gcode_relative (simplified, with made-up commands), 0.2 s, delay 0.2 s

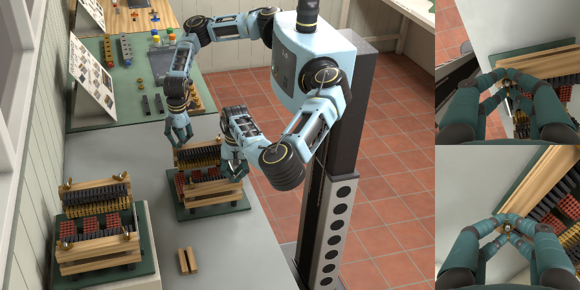R 438 -110 148, 0 0 -100, -61 79 0, 0, tips 19 -8 130, 19 6 131, -19 8 131, -19 -6 130. L 301 111 148, 0 0 -100, 97 -23 0, 0, tips 19 4 130, 19 -9 131, -19 -6 131, -19 8 131. Base. Camera 622 1228 1115, -19 -79 -59, -97 24 -1

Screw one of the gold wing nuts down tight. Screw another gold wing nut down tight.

T1 G91 G1 X0.0 Y0.0 Z0.0 A-0.1 B-0.5 C-13.1 S0.0
T2 G91 G1 X0.2 Y-0.6 Z-0.1 A-0.1 B0.0 C-13.4 S0.0
